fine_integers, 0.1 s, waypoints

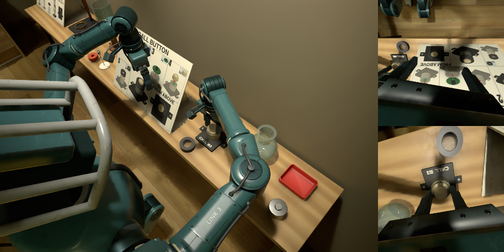R 499 68 70, 0 0 -100, -6 100 0, 44. L 386 309 234, 0 0 -100, 18 98 0, 110. Base. Camera 130 -321 817, 33 49 -81, 76 -64 -8
49882,6813,6990,-987,31374,48,4390,38615,30869,23381,2779,31278,0,11000,0,0,0

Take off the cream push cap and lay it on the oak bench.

49886,6814,7020,-987,31372,50,2521,38651,30818,23398,2571,31302,7,11000,-2,6,0
